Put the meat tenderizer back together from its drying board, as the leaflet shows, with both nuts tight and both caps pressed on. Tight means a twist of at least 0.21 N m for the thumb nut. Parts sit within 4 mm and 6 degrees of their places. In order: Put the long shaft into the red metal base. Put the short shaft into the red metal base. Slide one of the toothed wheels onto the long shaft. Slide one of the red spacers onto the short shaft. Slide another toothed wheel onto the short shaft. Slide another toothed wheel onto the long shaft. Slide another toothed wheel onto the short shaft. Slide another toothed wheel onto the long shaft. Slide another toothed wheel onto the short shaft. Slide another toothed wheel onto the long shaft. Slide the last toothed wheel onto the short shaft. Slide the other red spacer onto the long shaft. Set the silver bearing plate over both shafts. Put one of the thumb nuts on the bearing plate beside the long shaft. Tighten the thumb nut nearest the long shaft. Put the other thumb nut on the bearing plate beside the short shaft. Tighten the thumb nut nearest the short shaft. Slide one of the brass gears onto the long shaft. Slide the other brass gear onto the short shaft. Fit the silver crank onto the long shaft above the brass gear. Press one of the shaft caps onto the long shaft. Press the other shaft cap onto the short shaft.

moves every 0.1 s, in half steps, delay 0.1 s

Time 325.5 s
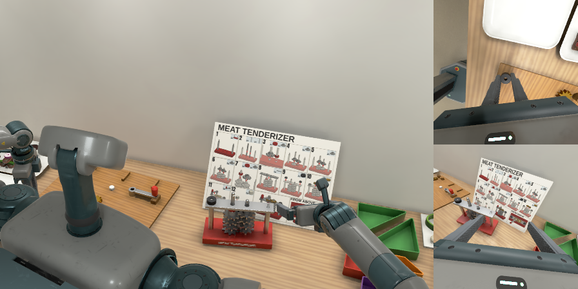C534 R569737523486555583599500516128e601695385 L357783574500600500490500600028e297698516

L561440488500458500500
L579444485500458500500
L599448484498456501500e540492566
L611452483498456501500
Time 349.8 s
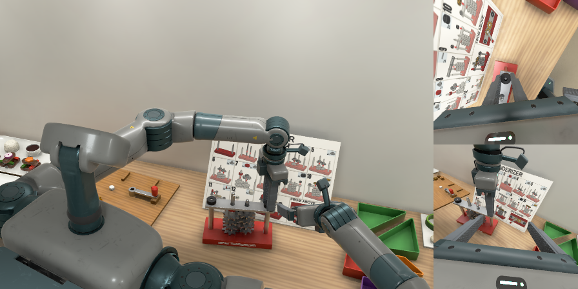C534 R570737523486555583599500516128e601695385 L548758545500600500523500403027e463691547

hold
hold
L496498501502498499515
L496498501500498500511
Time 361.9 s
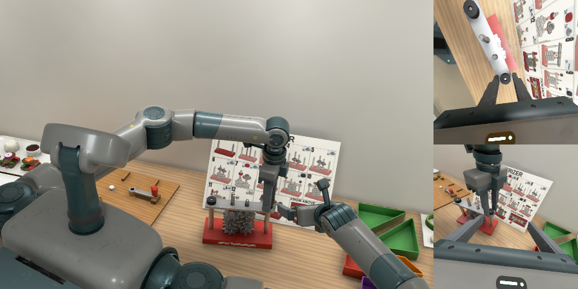C534 R570737523486555583599500516128e601695385 L549758545500600500527500596038e463689547

L497496497500348500500
L498496499502348499500
L496496499502348499500
L496498499502348499500
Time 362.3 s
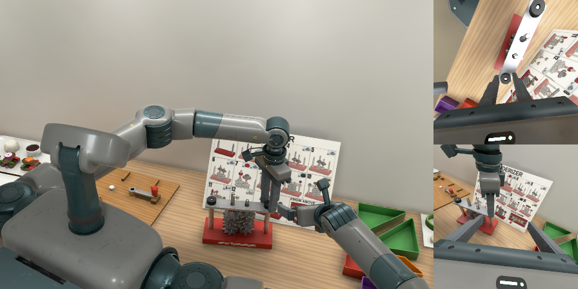C534 R570737523486555583599500516128e601695385 L549758545499600500448500585038e463688546

L496498499500348500500
L496498499500348500500
L498498499500348500500
L498498499500348500500
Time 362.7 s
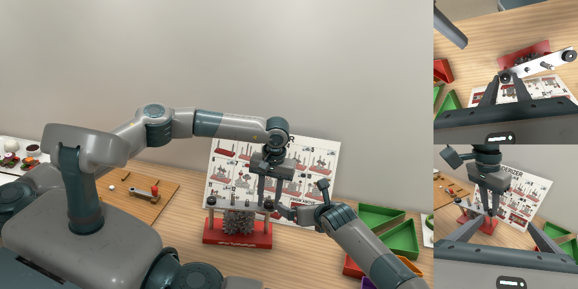C534 R570737523486555583599500516128e601695385 L549758545499600500402499520038e463687546

L498498499502348499500
L498498499502348499500
L498498499502354499500
L496498499500378500500
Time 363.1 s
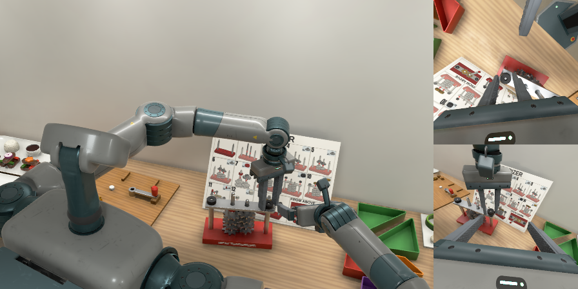C534 R570737523486555583599500516128e601695385 L549758545500600500419500442038e463685546

L496498499499410498500
L496496499499448498500
L496496499500474500500
hold
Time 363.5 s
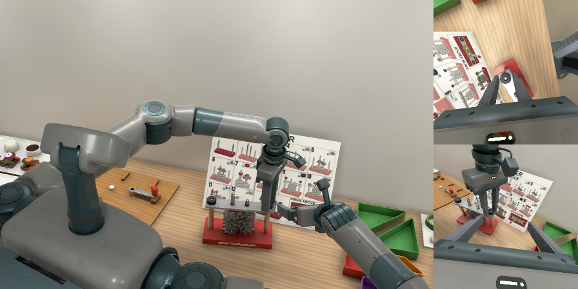C534 R570737523486555583599500516128e601695385 L548758545500600500455500411038e463684546

L498498499
hold
hold
L496498499499500498496
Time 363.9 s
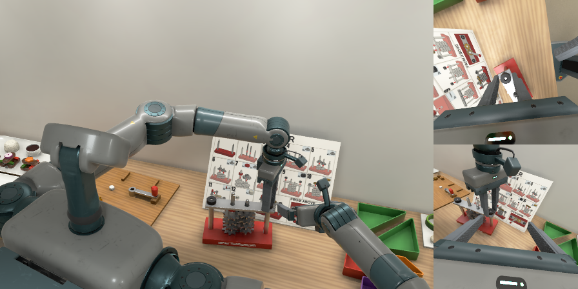C534 R570737523486555583599500516128e601695385 L548758545500600500457500410038e463684546

hold
L496498499499500498496
L498498499500500500500
L498498499500500500496
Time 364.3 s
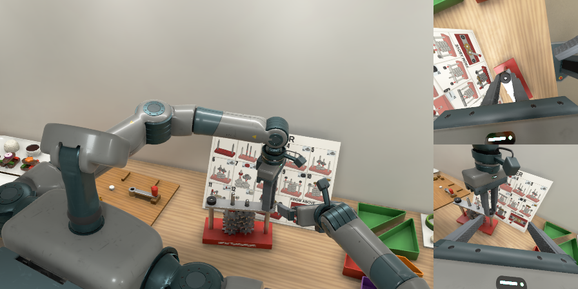C534 R570737523486555583599500516128e601695385 L548758546500600500457500410030e463684546

hold
L498498499500500500496
hold
L498498499500500500496
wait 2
L498498499500516500500
L498500499500536500500
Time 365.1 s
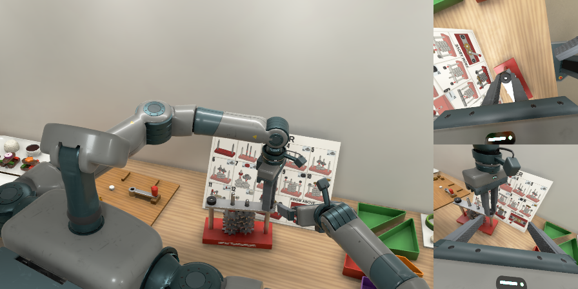C534 R570737523486555583599500516128e601695385 L548758546500600500457500410028e463684546

L498500499500574500500
L497500497500608500500
L497500497500634500500
L497500497500646500500
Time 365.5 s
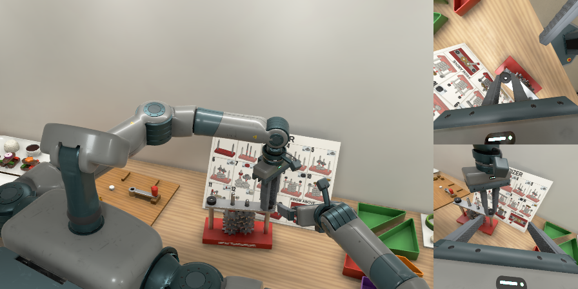C534 R570737523486555583599500516128e601695385 L548758546500600500425500433028e463685546

L497498497500652500500
L497498495500652500500
L495498495500652500500
L495498495498652501500
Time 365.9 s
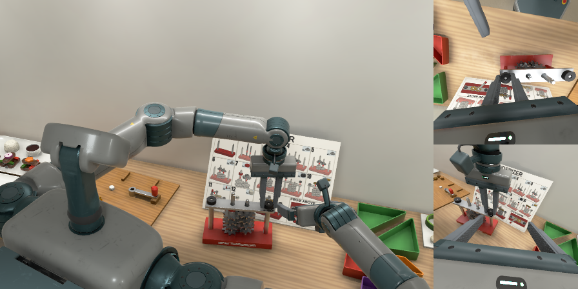C534 R570737523486555583599500516128e601695385 L549758545500600501400500508028e463686546

L495498495498654501500
L495498495498654501500
L493498496498654501500
L493498498499652502500
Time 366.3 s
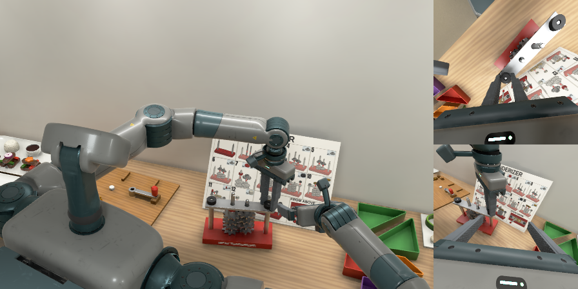C534 R570737523486555583599500516128e601695385 L549758545500600501438500579028e463687547

L493498498501652502500
L493498498501652502500
L494498500501652502500
L494498500501652502500
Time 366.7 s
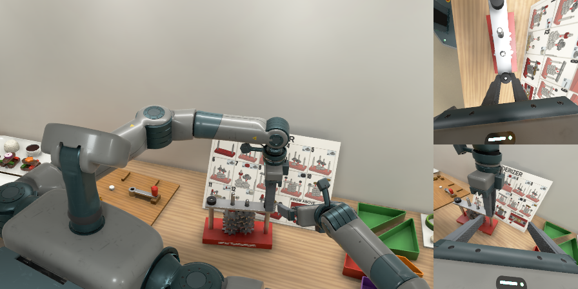C534 R570737523486555583599500516128e601695385 L549758544500600500515499599028e463689547

L494498500501652502500
L494498500500652500505
L494498502500652500500
L494498502500652500500
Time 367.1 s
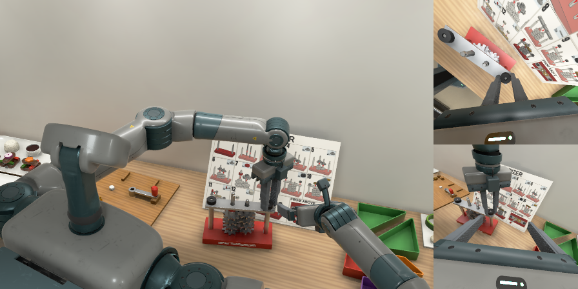C534 R570737523486555583599500516128e601695385 L548758544500600500583500556028e463690547

L492498502501652502500
L492498502501652502500
L493496504501652502500
L495496503500652500500
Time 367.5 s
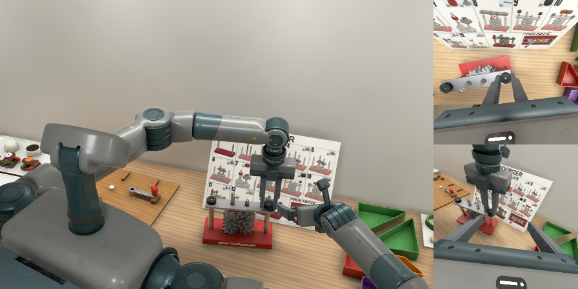C534 R570737523486555583599500516128e601695385 L548758544500600500597500478028e463690547

L495496503500652500500
L496496501502646499500
L496498501502622499500
L498498501502590499500
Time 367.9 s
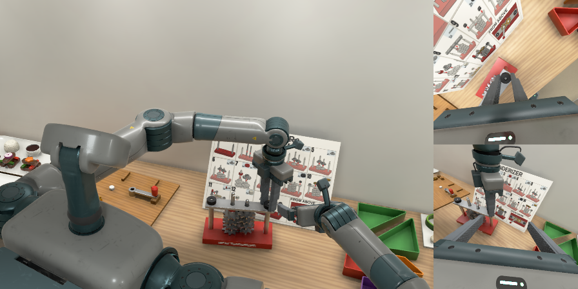C534 R570737523486555583599500516128e601695385 L548758545500600500551500414028e463691547

L498500501502554499500
hold
hold
hold
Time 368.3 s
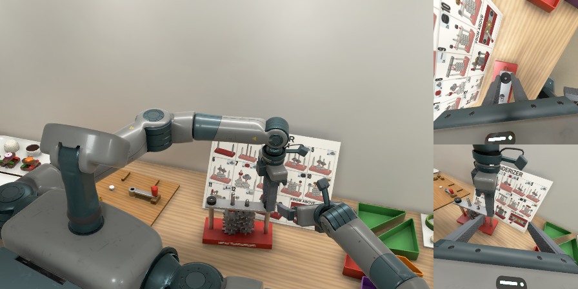C534 R570737523486555583599500516128e601695385 L548758545500600500522500403028e463691547

hold
hold
L498500501500500500514
L498500501500500500510
hold
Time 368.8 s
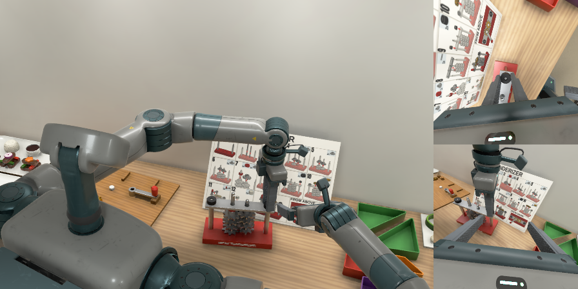C534 R570737523486555583599500516128e601695385 L548758545500600500521500402030e463691547

hold
L495496497
hold
hold
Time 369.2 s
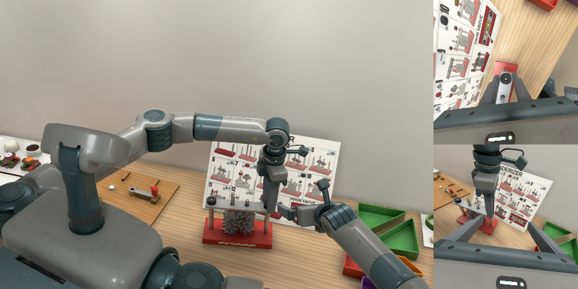C534 R570737523486555583599500516128e601695385 L548759545500600500521500402038e463691547

hold
L496498499500484500500
L496496499500464500500
L496496499502426499500
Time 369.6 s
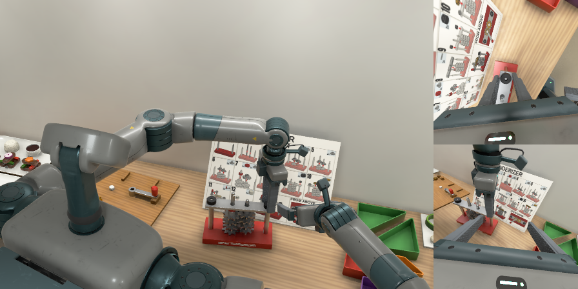C534 R570737523486555583599500516128e601695385 L548758545500600500525500403038e463691547

L496496501502392499500
L496498501500366500500
L496498499499354498500
L498498499499350498500
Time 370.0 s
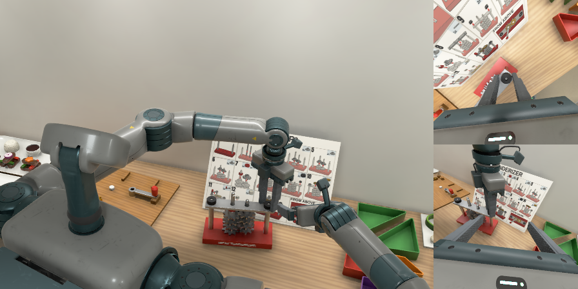C534 R570737523486555583599500516128e601695385 L548758545500600500573500431038e463691547

L498498499500348500500
L498498499500348500500
L497498497500348500500
L497498497500348500500
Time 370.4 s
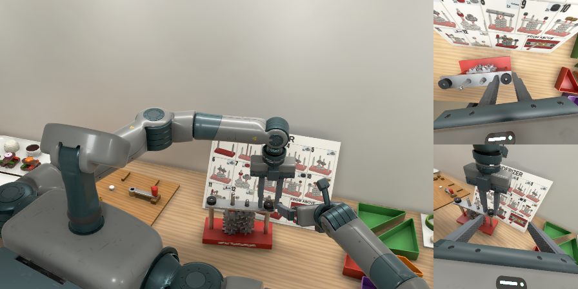C534 R570737523486555583599500516128e601695385 L548758545500600500600500506038e463690547

L495496497500348500500
L496496499500348500500
L496498499502348499500
L498498499502348499500
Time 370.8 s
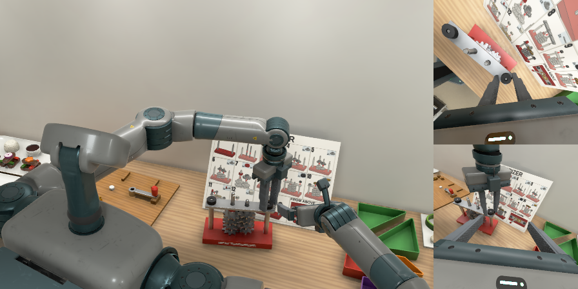C534 R570737523486555583599500516128e601695385 L548758544499600500563500577038e463690547

L498498499501348498500
L498498499499348498500
L496498499499348498500
L498498499500348500500
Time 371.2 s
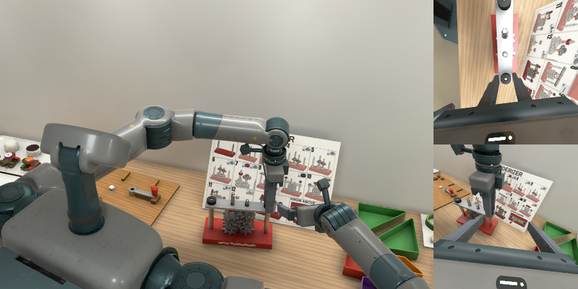C534 R570737523486555583599500516128e601695385 L549758544500600500486500599038e463689547

L498496501500348500500
L498498499500348500500
L498498499502348499500
L496498499502348499500e507488494
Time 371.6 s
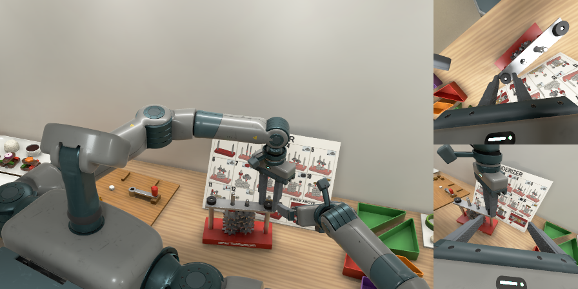C534 R570737523486555583599500516128e601695385 L549758545500600500418500557038e463688546

L496498499500348500500
L498498499500348500500
L498498499500348500500
L498498499500348500500
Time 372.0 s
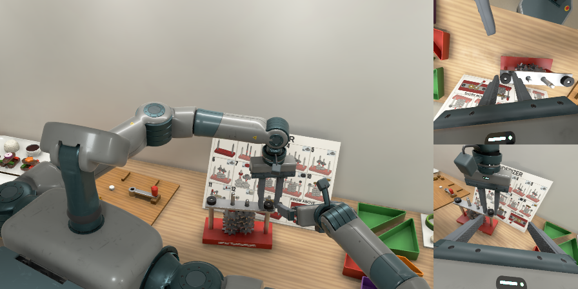C534 R570737523486555583599500516128e601694385 L549758545500600500402500479038e463686546

L496498499500354500500
L496498499500378500500
L496496499500410500500
L498496499500446500500
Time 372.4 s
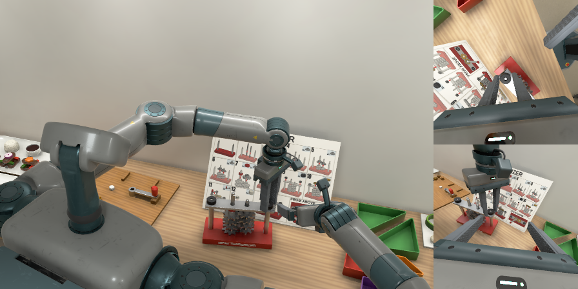C534 R570737523486555583599500516128e601694385 L548758546500600500443500418038e463685546

hold
hold
hold
L496498499
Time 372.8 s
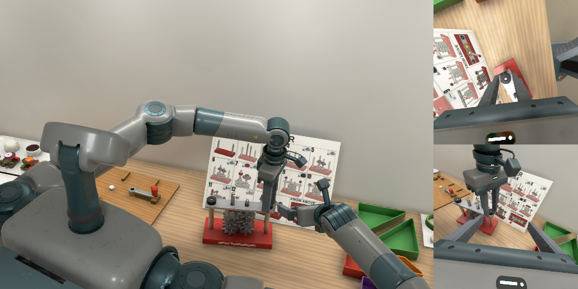C534 R570737523486555583599500516128e601694385 L548758545500600500457499410038e463684546

hold
L496498499502500499495
hold
L496498499500500500495
hold
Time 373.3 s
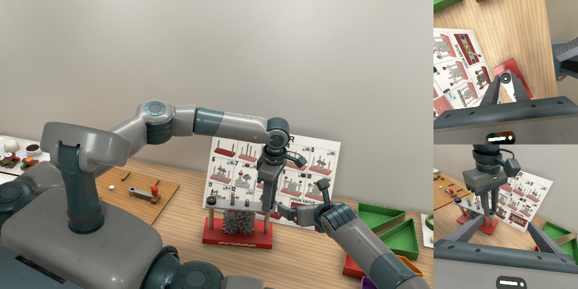C534 R570737523486555583599500516128e601694385 L548758545500600500457500410033e463684546

L496498499500500500495
hold
L496498499500500500495
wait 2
L495498497500516500504
L495498497500536500500
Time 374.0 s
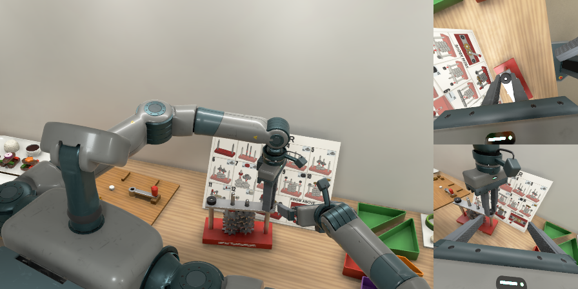C534 R570737523486555583599500516128e601694385 L548758545500600500457500410029e463684546

L495498497500576500500
L495498497500610500500
L495498497500638500500
L495498497500650500500
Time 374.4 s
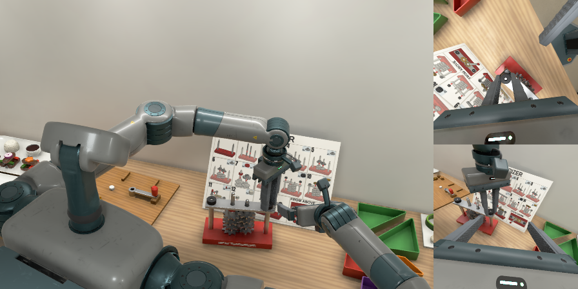C534 R570737523486555583599500516128e601694385 L549758546500600500425500434029e463685546

L495498497500654500500
L495498497500656500500
L495498497500656500500
L496498499498656501500
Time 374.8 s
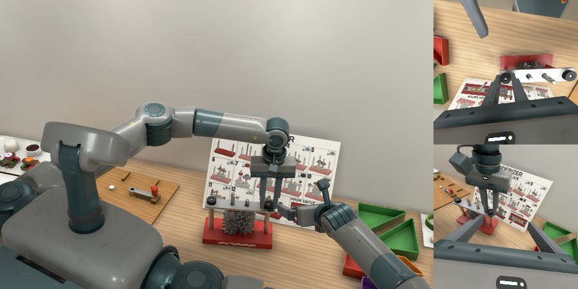C534 R570737523486555583599500516128e601694385 L549758545500600500400500510029e463686546

L496496499500656500500
L496496499500652500500
L496496499500626500500
L496498499500592500500
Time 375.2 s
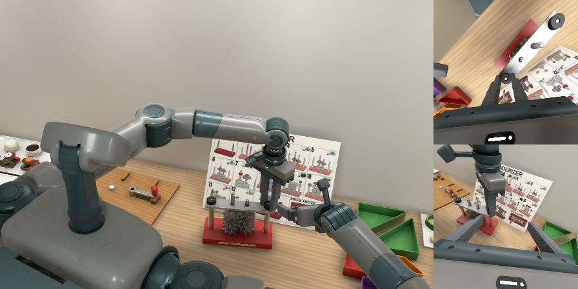C534 R570737523486555583599500516128e601694385 L549758545500600500440500580029e463687547

L496498499500554500500
hold
hold
hold
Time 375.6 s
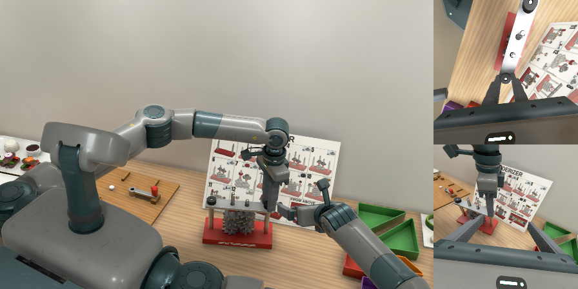C534 R570737523486555583599500516128e601694385 L549758544500600500467500594028e463688547

hold
hold
L496498499500502500490
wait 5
L496498499500508500500
L496498499500516500500
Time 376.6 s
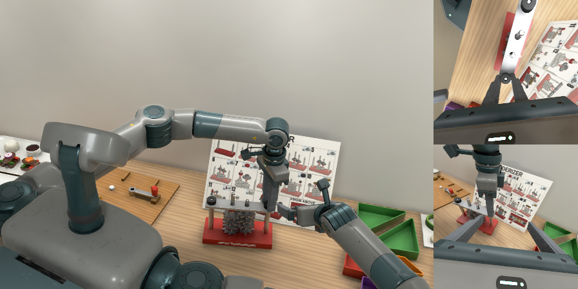C534 R570737523486555583599500516128e601694385 L549758544500600500468500595028e463688547

L496498499500528500500
L496498499501536502500
L496498499501542502500
L496498499500544500500
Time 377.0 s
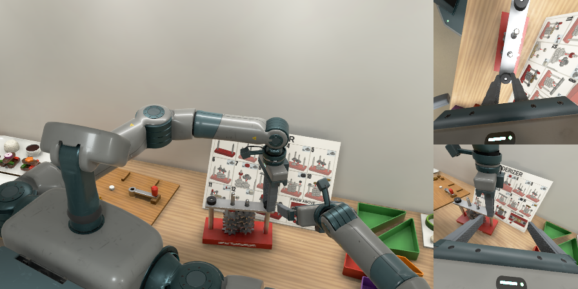C534 R570737523486555583599500516128e601694385 L549758544500600500479500598028e463688547

L496498499500540500500
L496498499500534500500
L496498499500522500500
hold
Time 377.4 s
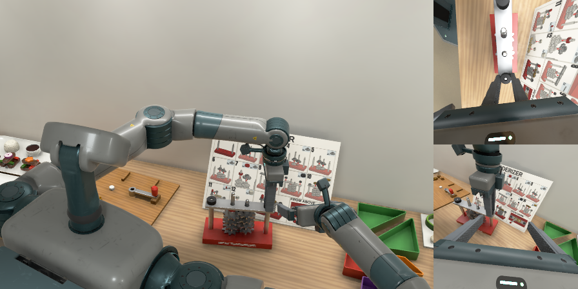C534 R570737523486555583599500516128e601694385 L549758544500600500501500600028e463688547

hold
hold
hold
L496496499500510500500
L496496499500518500500
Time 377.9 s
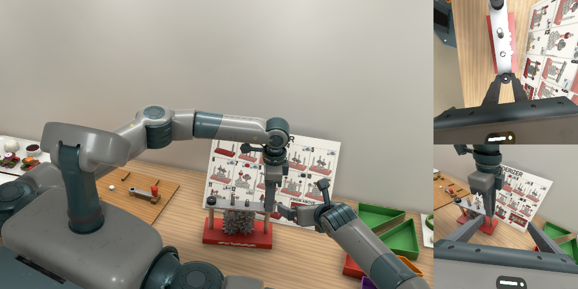C534 R570737523486555583599500516128e601694385 L549758544500600500505500600028e463688547

L496496499500532500500
L495496497500542500500
L495496497500548500500
L495496497500550500500
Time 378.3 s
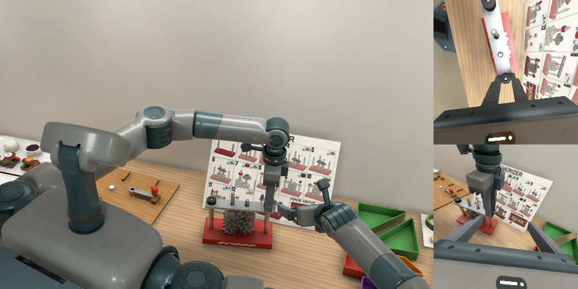C534 R570737523486555583599500516128e601694385 L549758544500600500518500598028e463689547

L495496497500544500500
L497496497500536500500
L497498497500522500500
hold
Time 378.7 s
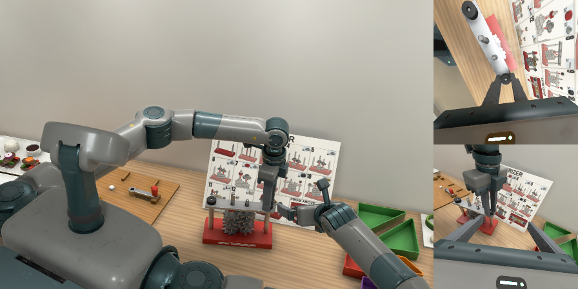C534 R570737523486555583599500516128e601694385 L548758544500600500541500591027e463689547

hold
hold
hold
L497498497500502500537
